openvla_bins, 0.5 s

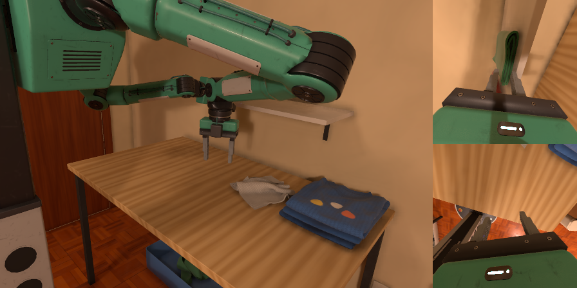R 5 41 895, -4 95 31, 97 11 -22, 66. L 16 -228 1314, 67 1 75, -19 97 16, 27. Base. Camera 584, 4 -95 -32

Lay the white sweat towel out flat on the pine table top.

128 128 128 128 128 128 153 114 130 113 128 128 128 63 128 128 128
